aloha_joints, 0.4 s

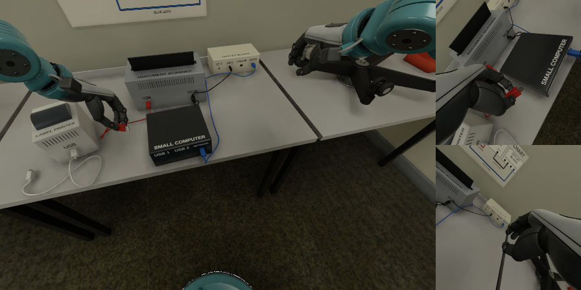R joints 109 55 -80 119 57 -71 58, 585 -196 267, 26 5 -96, 95 17 26, 22, tips 16 51 119, 21 89 125, 5 88 126. L joints 103 65 -84 114 82 -75 43, 502 267 163, -27 -6 -96, -95 17 26, 4, tips 19 -53 119, 26 -72 125, 4 -70 123. Torso joints 199. Base. Head 0 52. Camera 191 -1 494, 62 0 -79, 0 -100 0
[1.795, 1.137, -1.461, 1.993, 1.432, -1.310, 0.745, 0.04, 0.019, -0.053, 0.119, 0.026, -0.072, 0.125, 0.004, -0.070, 0.123, 1.903, 0.961, -1.402, 2.071, 0.991, -1.232, 1.019, 0.23, 0.016, 0.051, 0.119, 0.021, 0.089, 0.125, 0.005, 0.088, 0.126, 0.199, 0.000, 0.000, 0.000, 0.001, 0.908]

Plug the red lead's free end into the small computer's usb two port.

[1.794, 1.138, -1.461, 1.992, 1.433, -1.310, 0.742, 0.00, 0.018, -0.074, 0.105, 0.024, -0.058, 0.122, 0.005, -0.056, 0.117, 1.903, 0.959, -1.402, 2.072, 0.990, -1.233, 1.021, 0.23, 0.016, 0.051, 0.119, 0.021, 0.088, 0.125, 0.005, 0.088, 0.126, 0.199, -0.015, -0.091, 0.079, 0.000, 0.908]
